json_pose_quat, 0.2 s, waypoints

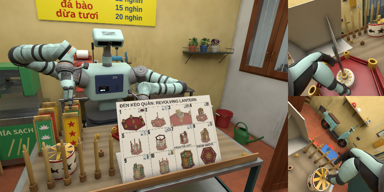R 549 -239 268, 0 -1 -100, 100 -8 0, 21, tips 13 16 104, 13 63 105, 5 36 62. L 424 66 77, 0 -45 -89, -100 0 1, 72, tips 12 3 105, 18 -82 105, 3 -81 105. Base. Camera 1193 -221 510, -87 37 -33, 39 92 3
{"right": {"position": [0.549, -0.239, 0.268], "rotation": [0.002, 0.736, 0.677, -0.002], "gripper": 0.021, "thumb": [0.013, 0.016, 0.104], "index": [0.013, 0.063, 0.105], "middle": [0.005, 0.036, 0.062]}, "left": {"position": [0.424, 0.066, 0.077], "rotation": [0.166, 0.689, -0.686, 0.162], "gripper": 0.072, "thumb": [0.012, 0.003, 0.105], "index": [0.018, -0.082, 0.105], "middle": [0.003, -0.081, 0.105]}, "base": [0.000, 0.000, 0.000]}

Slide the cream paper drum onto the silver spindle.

{"right": {"rotation": [0.003, 0.733, 0.680, -0.003], "gripper": 0.022, "index": [0.012, 0.063, 0.105]}, "left": {"position": [0.422, 0.103, 0.144], "rotation": [0.166, 0.689, -0.687, 0.161], "gripper": 0.071, "thumb": [0.012, 0.002, 0.105], "index": [0.018, -0.081, 0.105]}}
